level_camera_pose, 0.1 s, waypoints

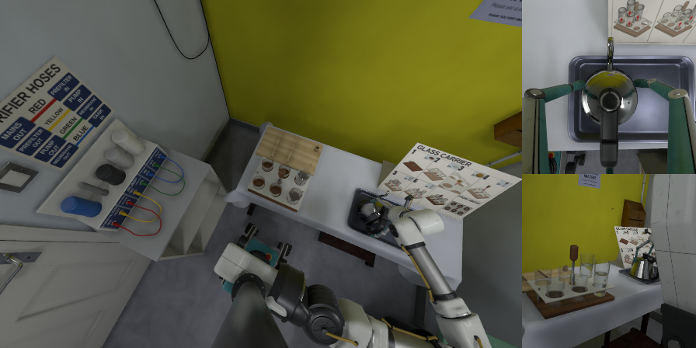R 578 911 158, 13 95 29, 60 16 -79, 151, tips 0 -59 199, 53 30 200, -108 65 181. Base. Camera 994, -1 93 36, 100 1 0
R645728290513595529560516421151t500500500i500500500m500500500 B500500500

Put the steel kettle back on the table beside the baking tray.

R642723286513595529560516421152t500497500i503502500m501499501
